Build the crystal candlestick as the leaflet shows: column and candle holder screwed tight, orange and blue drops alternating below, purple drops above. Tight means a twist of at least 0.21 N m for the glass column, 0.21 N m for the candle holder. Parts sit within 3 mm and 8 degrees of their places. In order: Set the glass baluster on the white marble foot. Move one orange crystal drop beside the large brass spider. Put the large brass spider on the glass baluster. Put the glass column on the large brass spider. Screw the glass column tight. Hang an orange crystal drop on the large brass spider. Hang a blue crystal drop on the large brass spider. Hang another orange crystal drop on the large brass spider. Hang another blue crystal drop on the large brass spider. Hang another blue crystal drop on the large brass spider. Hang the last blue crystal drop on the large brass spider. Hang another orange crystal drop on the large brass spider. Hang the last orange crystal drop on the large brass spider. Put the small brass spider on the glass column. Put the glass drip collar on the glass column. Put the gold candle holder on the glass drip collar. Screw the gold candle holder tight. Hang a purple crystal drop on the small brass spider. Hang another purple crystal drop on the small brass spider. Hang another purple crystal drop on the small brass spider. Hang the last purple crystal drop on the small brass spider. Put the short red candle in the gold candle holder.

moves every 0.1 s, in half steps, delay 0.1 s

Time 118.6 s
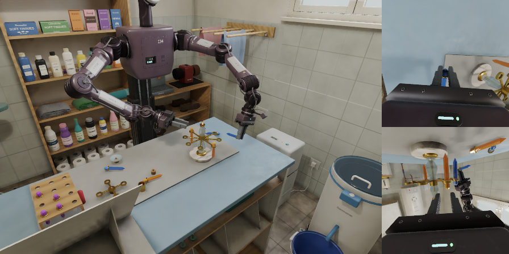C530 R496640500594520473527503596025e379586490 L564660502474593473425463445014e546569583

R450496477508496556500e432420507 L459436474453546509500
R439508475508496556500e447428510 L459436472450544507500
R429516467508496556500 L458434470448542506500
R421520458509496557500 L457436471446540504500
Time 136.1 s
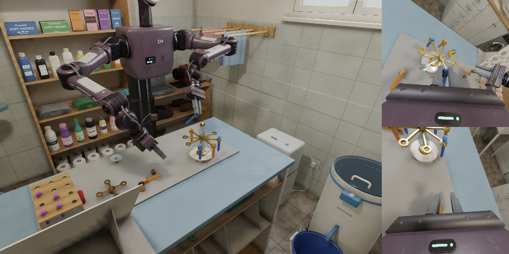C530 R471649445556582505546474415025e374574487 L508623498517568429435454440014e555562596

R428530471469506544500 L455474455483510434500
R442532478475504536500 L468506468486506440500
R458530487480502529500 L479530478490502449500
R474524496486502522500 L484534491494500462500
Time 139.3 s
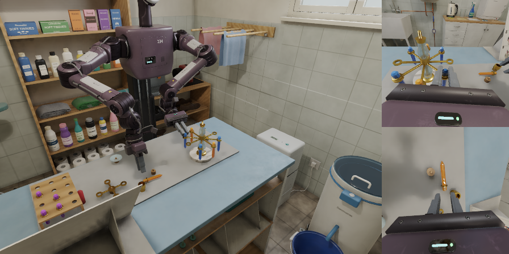C530 R451661436517596477554471421025e376573487 L495645485547534418413502451014e522568561

hold
hold
hold
hold
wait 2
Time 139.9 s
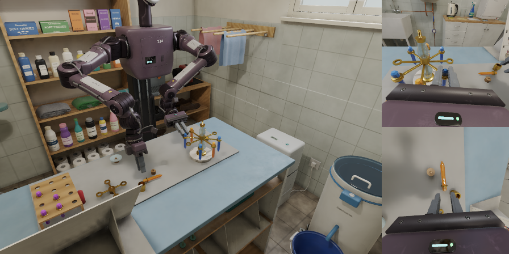C530 R451661436517596477554471421025e376573487 L495645485547534418413502451014e522568561

L501498504
hold
hold
hold
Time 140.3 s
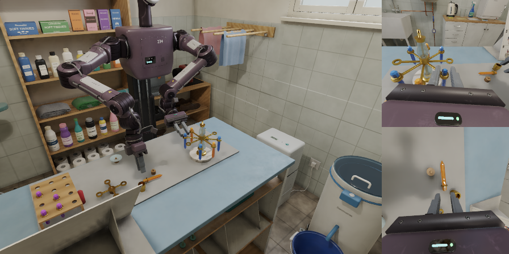C530 R451661436517596477554471421025e376573487 L495645485547534418413502451025e522568561

hold
R502508500
R505520497
R507536494
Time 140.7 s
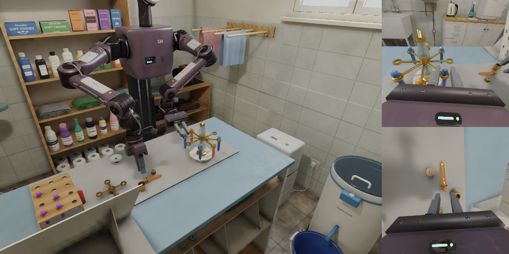C530 R451662436517596477554471421025e376573487 L495645485547534418413502451025e522568561

R505544493
R505540497
R503526497
R502516502
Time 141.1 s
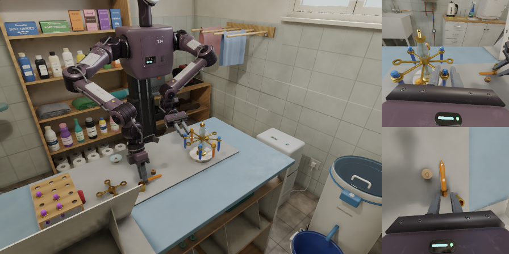C530 R452671434517596477554471421025e380577486 L495645485547534418413502451025e522568561

R500508502
hold
R500498502
R500498502500500500482
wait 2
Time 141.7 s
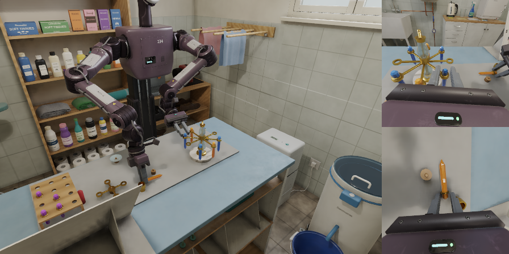C530 R452673434517596477554471421025e381578486 L495645485547534418413502451025e522568561

hold
hold
hold
R501494504
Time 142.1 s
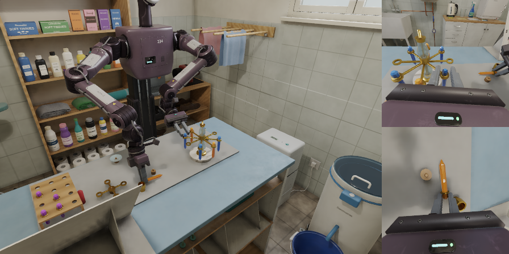C530 R453673434517596477554471421014e381578486 L495645485547534418413502451025e522568561

R499484504
R497474507
R496466509
R494466510
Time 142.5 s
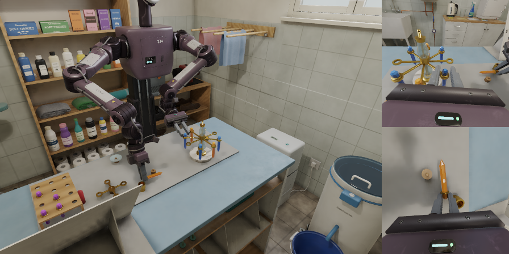C530 R452670434517596477554471421014e380577486 L495645485547534418413502451025e522568561

R496474509
R497484505
hold
hold
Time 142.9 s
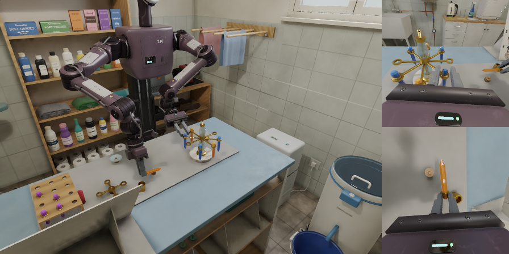C530 R451665435517596477554471421014e378575487 L495645485547534418413502451025e522568561

hold
R508492508500492498500e503490497 L494490512
R516484515497480495500e496490499 L490478519500500502500
R528474522492464490500 L490456527505500505500
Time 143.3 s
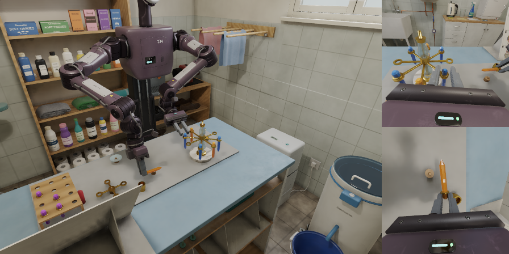C530 R453664436519596477557470424014e378574486 L494644486547534418413502451025e523569562

R538464530486448485500 L493438534510504510500
R548452538481434480500 L516434535521508520500
R555444543474426475500 L539440538533510529500
R557442544467424473500 L558462546540512532500
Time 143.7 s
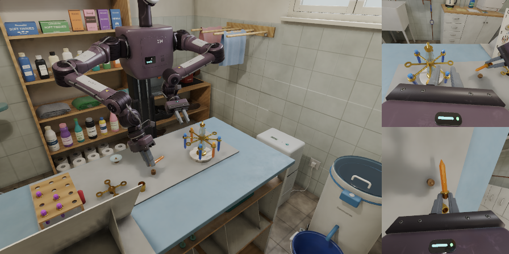C530 R462656442540589479579454459014e370572488 L496632493539550422411498454025e534566570

R555442545461426472500 L570486554540512534500
R555440545457432471500 L578508556541512536500
R555438545452434470500 L581526558541514536500
R555440545446438469500 L572542555541514536500
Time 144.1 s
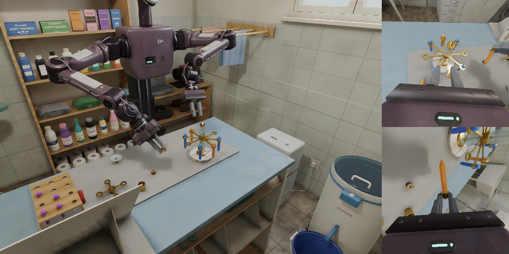C530 R475643452568571483573435520014e361570492 L512631504516579440409488460025e552553592

R553442545442444468500 L562556549541512536500
R551442546439448467500e500500500 L549572544540510534500
R551438546435452466500 L536582541540510532500
R551440546432458464500 L522578532537510527500
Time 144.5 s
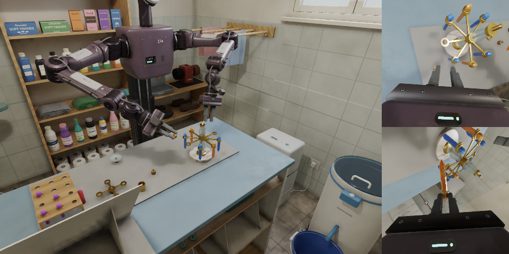C530 R487630461588546489538445574014e358570494 L525645514489594468410477463025e558556604

R547452547432464464500 L512568526530508522500
R540474540437474465500 L505548515520504514500e482516459
R530496532446480469500 L502532510512502508500
R519508522460488478500 L498516502
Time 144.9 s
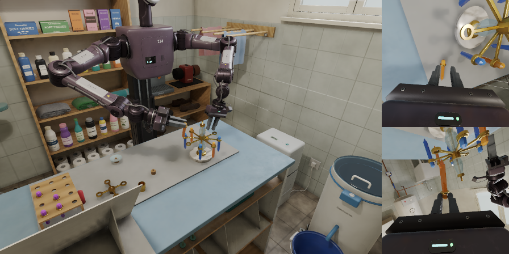C530 R497622470598519496507484598014e362573493 L528658518474596488412471462025e555561596

R513510513474494485500 L498510502
R508508508488496492500 L500504502500500500500
R503508505
hold
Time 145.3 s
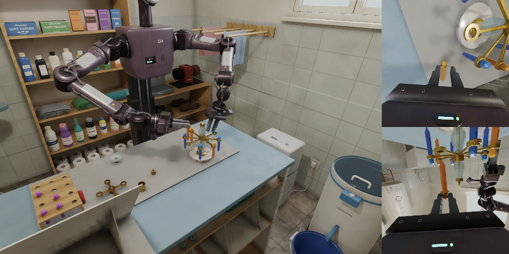C530 R500624472600509499501500600014e366579492 L528660518473596490412471462025e554563594

hold
hold
R498506502500500498500
R500514500
R500522502500500498500
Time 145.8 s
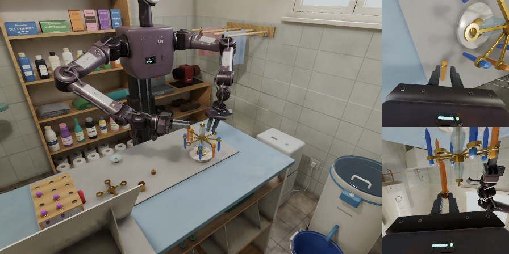C530 R500625472600509499501500600014e367579492 L528660518473596490412471462025e554563594

R500526502
R500536502
R498544502
R497550503
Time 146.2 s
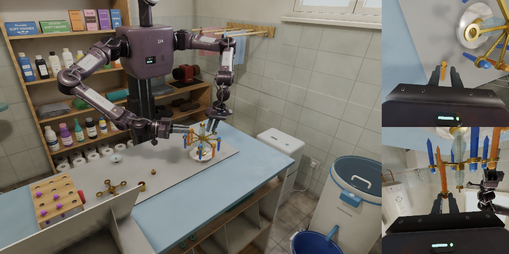C530 R500632472600508499501500600014e369583492 L528660518473596489412471462025e554563594

R499552504
R499542504
R499528504
R501518504
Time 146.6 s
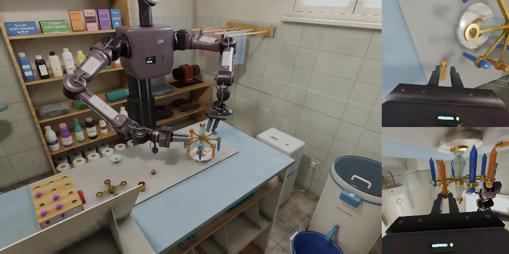C530 R500643472600508499501500600014e373589493 L528660518473596489412471462025e554563594

R498510502500500500514
R498502502500500500511
hold
hold
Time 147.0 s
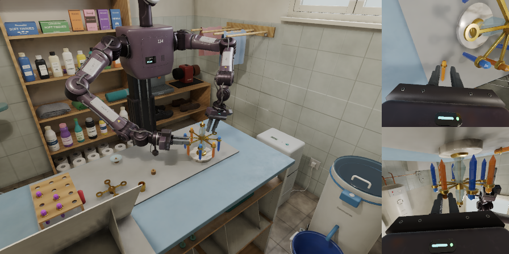C530 R500646472600508499501500600014e374590493 L528660518473596489412471462025e554563594

hold
hold
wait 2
L497508503
L492520502
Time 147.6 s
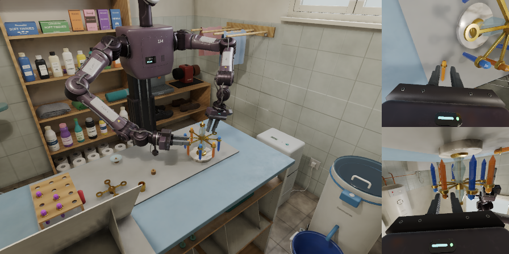C530 R500646472600508499501500600025e374590493 L528660518473596489412471462025e554563594

R500498502 L492536500
L491546498
L489542498
L491528498
